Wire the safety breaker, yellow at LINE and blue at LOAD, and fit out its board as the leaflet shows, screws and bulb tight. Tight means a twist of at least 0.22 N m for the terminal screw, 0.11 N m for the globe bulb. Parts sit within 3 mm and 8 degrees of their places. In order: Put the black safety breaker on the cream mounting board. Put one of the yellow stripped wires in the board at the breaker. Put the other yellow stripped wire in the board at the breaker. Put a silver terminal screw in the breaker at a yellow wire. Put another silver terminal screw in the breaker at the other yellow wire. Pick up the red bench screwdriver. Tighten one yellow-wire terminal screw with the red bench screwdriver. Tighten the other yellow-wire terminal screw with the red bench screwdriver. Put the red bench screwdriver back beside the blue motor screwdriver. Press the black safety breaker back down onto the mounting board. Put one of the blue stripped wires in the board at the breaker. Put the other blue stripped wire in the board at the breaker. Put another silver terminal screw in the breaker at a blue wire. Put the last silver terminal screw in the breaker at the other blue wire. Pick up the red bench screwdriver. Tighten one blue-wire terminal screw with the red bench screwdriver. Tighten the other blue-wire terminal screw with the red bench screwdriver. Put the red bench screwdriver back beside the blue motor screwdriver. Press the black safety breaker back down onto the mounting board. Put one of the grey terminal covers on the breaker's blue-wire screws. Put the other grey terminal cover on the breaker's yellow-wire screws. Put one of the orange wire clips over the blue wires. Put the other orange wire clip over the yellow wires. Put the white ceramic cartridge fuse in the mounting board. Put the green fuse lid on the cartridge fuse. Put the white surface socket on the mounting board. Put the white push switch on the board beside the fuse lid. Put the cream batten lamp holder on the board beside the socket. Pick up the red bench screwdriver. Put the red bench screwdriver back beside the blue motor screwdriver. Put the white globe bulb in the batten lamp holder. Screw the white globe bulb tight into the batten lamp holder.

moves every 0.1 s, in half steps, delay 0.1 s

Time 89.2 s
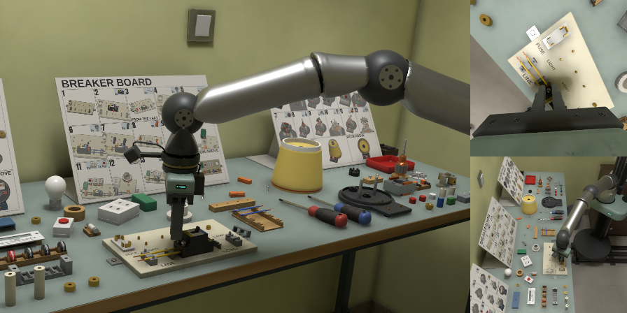C515 R482613512497600499486501599012e570533521

R497480498502498501527
R492464491501488508500
R490454487501480516500
R495468491500486513500
R497490498
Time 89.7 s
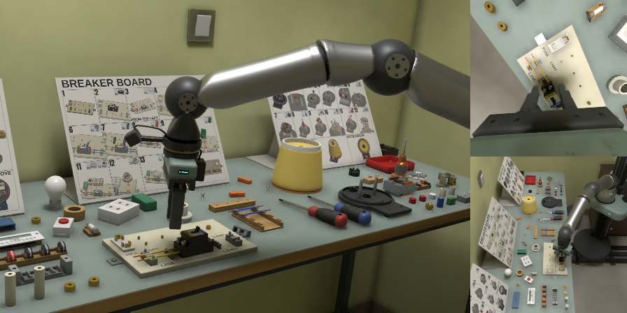C515 R481606511492600499480499598039e572527520

hold
hold
hold
hold
R500496500
R500484500e500486507
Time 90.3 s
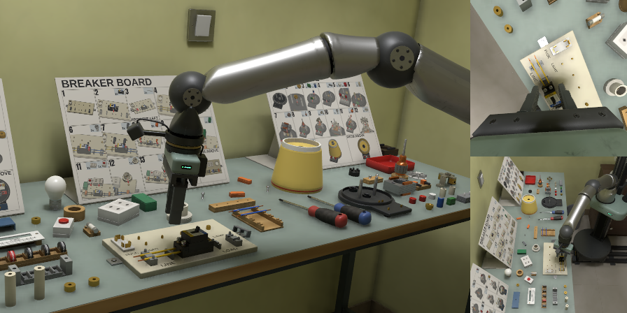C515 R480603510489599499476498597039e573525521

R500468500e498468506
R502454501e499456502
R501448498e501456498
R500456500e500462500
R500462500e500464500
